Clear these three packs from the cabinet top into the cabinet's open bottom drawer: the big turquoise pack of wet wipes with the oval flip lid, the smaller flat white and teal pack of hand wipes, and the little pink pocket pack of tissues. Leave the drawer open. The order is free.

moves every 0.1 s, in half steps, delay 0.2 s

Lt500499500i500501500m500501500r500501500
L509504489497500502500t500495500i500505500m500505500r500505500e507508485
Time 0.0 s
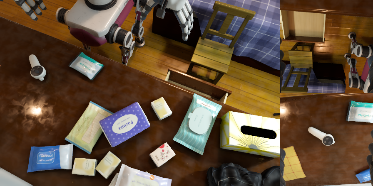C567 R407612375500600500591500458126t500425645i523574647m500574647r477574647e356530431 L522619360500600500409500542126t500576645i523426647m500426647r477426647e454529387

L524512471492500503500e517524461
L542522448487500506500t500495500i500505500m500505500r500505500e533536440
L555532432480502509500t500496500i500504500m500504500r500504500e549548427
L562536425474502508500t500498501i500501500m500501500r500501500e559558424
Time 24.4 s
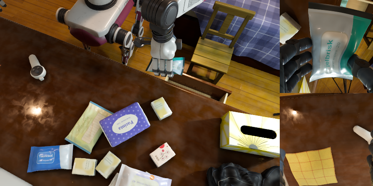C567 R364622392496600505590506458126t500425645i523574647m500574647r477574647e304573437 L528651343521597492529502596054t500542645i523471647m500470647r477470647e564611406

L561560560509498479500e509466557
L547572557509500481500e505470545
L535582554508500484500
L525592549508500487500
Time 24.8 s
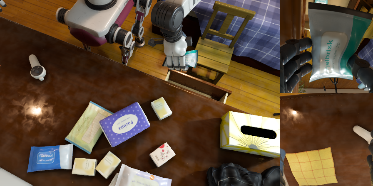C567 R364622392496600505590506458126t500425645i523574647m500574647r477574647e304573437 L543663356536593500526490596054t500542645i523470647m500470647r477470647e567606420

L515596543508502490500
L508600539507504493500
L504602534505502494500
L500602532503502498500
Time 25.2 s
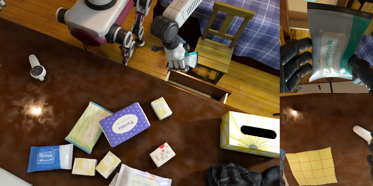C567 R364622392496600505590506458126t500425645i523574647m500574647r477574647e304573437 L548683366545589505526482595054t500542645i523470647m500470647r477470647e567603423

L500602527503504498500
L497604524
L498606521503504500500
L501604519
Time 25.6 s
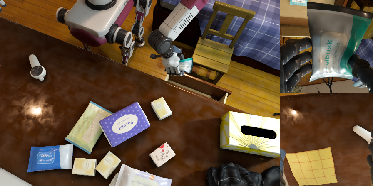C567 R364622392496600505590506458126t500425645i523574647m500574647r477574647e304573437 L548706372548587507527478594054t500542645i523470647m500470647r477470647e566604413

L502604516501504502500
L505606514
L508606511500504503500
L511604509
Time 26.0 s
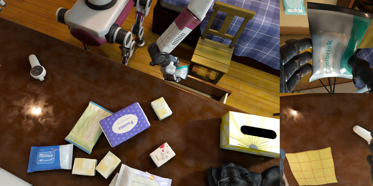C567 R364622392496600505590506458126t500425645i523574647m500574647r477574647e304573437 L548729376548587507529476593054t500542645i523470647m500470647r477470647e560610395

L515604507497502502500
L519604506497502502500
L520602508498504504500
L520602508496504505500
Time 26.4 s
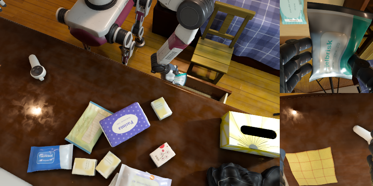C567 R364622392496600505590506458126t500425645i523574647m500574647r477574647e304573437 L552752378548588505531478592054t500542645i523470647m500470647r477470647e548623377

L521604512495502503500
L520604515494502502500
L518602519492504503500
L517600525493506505500e462598554
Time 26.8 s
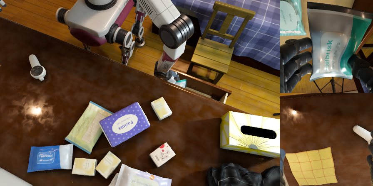C567 R364622392496600505590506458126t500425645i523574647m500574647r477574647e304573437 L556775380546589502533481592054t500542645i523470647m500470647r477470647e535642371

L515598531493504505500
L513588535492504503500
L507574534493504500500
L505558531493504500500
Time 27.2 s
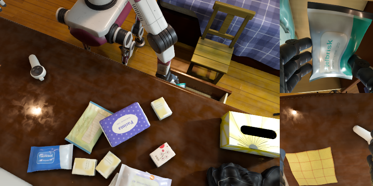C567 R364622392496600505590506458126t500425645i523574647m500574647r477574647e304572437 L559797386544590497536486592054t500542645i523470647m500470647r477470647e524663382

L503544525
L503532518496502501500
L498522511
L499510506497502500500
